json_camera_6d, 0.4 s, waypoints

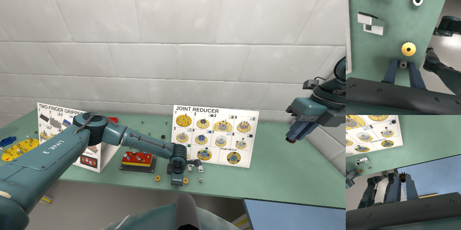R 380 63 358, 1 79 61, 100 5 -7, 13. L 21 310 551, 0 79 62, -10 61 -78, 27. Base. Head 5 38. Camera 597, 0 -79 -62
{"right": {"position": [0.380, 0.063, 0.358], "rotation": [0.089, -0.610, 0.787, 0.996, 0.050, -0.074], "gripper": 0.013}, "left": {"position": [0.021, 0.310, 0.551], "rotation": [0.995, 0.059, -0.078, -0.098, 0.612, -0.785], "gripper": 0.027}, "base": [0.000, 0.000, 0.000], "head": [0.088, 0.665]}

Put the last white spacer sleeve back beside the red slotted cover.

{"right": {"position": [0.380, 0.063, 0.358], "rotation": [0.089, -0.610, 0.787, 0.996, 0.050, -0.074], "gripper": 0.000}, "left": {"position": [0.021, 0.310, 0.551], "rotation": [0.995, 0.058, -0.078, -0.098, 0.613, -0.784], "gripper": 0.000}, "base": [0.000, 0.000, 0.000], "head": [0.088, 0.665]}
